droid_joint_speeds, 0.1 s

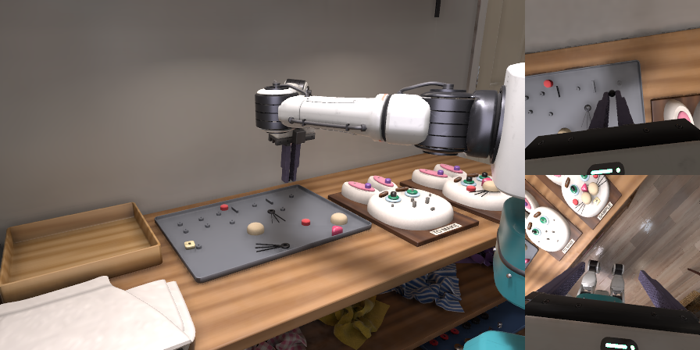R joints 110 14 -68 91 -68 115 -94, 371 -32 1091, 0 0 -100, 0 -100 0, 128. L joints 82 87 -83 76 -96 84 45, 397 656 841, 7 11 -99, 83 -57 0, 15. Torso joints 279. Base. Camera -638 216 1238, 84 43 -33, 45 -89 -3

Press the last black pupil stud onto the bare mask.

[0.00, 0.00, 0.00, 0.00, 0.00, 0.00, 0.00, 0.00, 0.01, -0.05, 0.13, 0.71, -0.07, 0.21, 0.74, 0.94, 0.000, 0.000, 0.000, 0.00]
